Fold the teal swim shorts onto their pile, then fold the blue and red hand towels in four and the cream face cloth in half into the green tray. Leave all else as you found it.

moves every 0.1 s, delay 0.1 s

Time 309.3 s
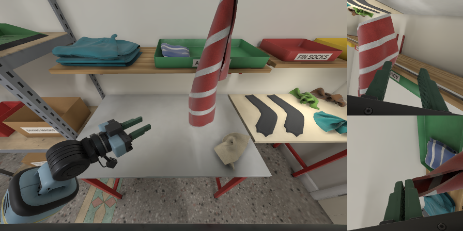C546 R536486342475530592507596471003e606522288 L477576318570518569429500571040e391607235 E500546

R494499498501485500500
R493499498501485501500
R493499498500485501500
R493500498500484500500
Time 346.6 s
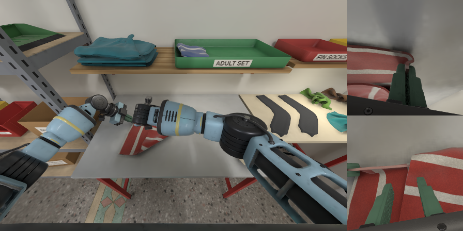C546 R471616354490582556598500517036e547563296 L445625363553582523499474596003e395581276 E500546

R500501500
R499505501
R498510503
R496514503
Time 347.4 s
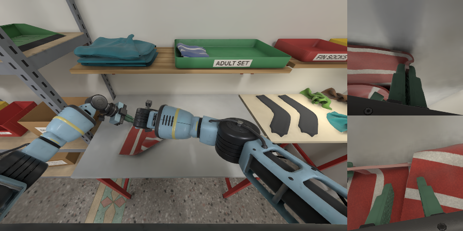C546 R469624356490582556598500517036e544566294 L445625363553582523499474596003e395581276 E500546

R500512503
R500507502
hold
hold
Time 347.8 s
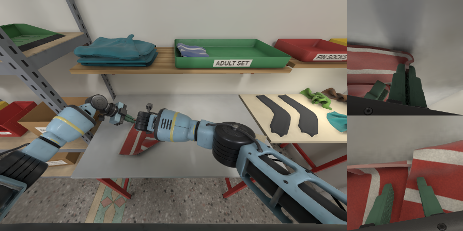C546 R469629357490582556598500517036e542569293 L445625363553582523499474596003e395581276 E500546

R500501501
R500502501
hold
hold
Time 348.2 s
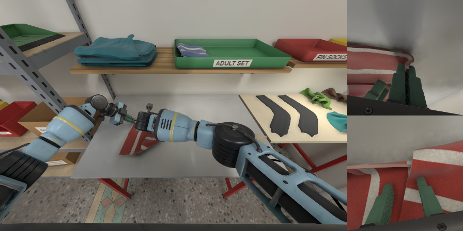C546 R469629357490582556598500517036e542569292 L445625363553582523499474596003e395581276 E500546

R501501500500500500495
R502501500500500500489
R503501501
R502501501500500500495
R503501501
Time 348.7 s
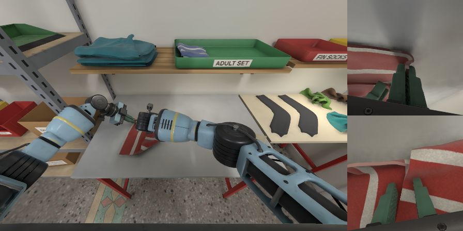C546 R470629357490582556598500518025e543569293 L445625363553582523499474596003e395581276 E500546

R503501500500500500492
R503501501
R502501501500500500497
R503501501
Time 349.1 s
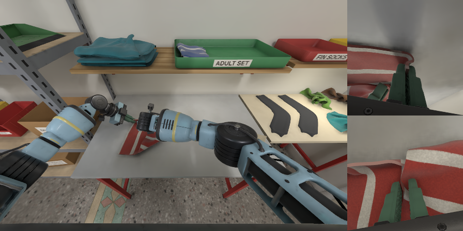C546 R471629357490582557598500518012e544569293 L445625363553582523499474596003e395581276 E500546

R503501501500500500497
R504501501
R503501500
R503501501
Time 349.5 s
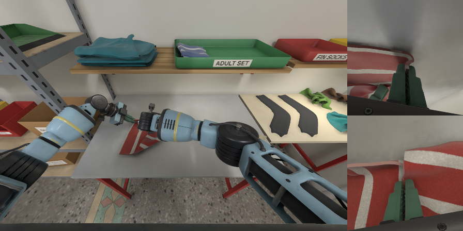C546 R472629358490582557598500518004e545569293 L445625363553582523499474596003e395581276 E500546

R503501501
hold
hold
hold
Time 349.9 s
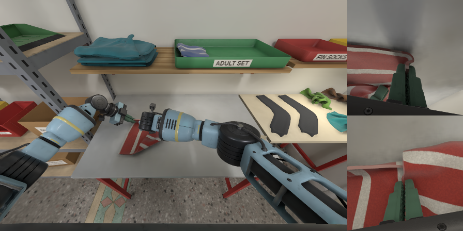C546 R473629358490582557598500518004e546569294 L445625363553582523499474596003e395581276 E500546

R502494498499502500500
R502487496499503500500
R502483494499504500500
R503483492499504500500
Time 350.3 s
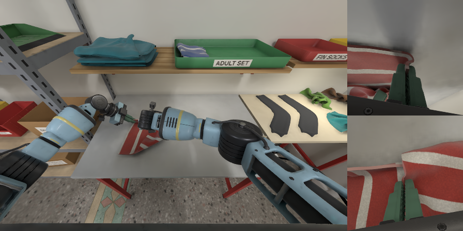C546 R474625357491582556599500515004e547568294 L445625363553582523499474596003e395581276 E500546

R504483491499504500500e505489505
R505483490499505500500
R506482489498507500500
R507482487498509500500
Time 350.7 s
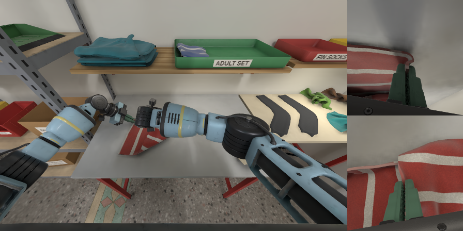C546 R476618352495583555600501508004e549564296 L445625363553582523499474596003e395581276 E500546

R509482485498511500500
R511484484497511499500
R513486483497511499500
R514488482497512500500
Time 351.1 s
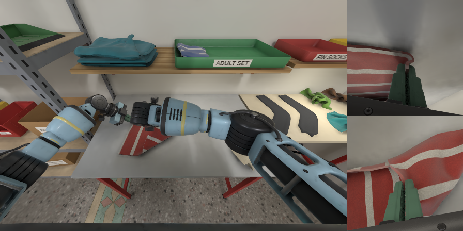C546 R480610346504585552600500492004e551561297 L445625363553582523499474596003e395581276 E500546

R516491481497513501500
R516493479496514501500
R517494479495514501500
R518495479495514501500
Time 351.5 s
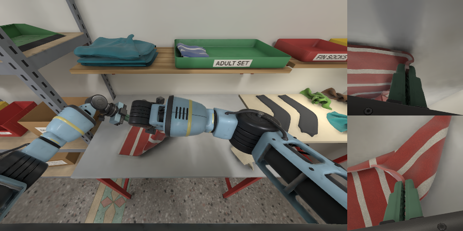C546 R487606337513588546596501473004e554561298 L445625363553582523499474596003e395581276 E500546

R518498478496514501500e510498502
R517502479496514501500e511492503
R517505480496513502500e512493502
R517508480495513503500e514496501
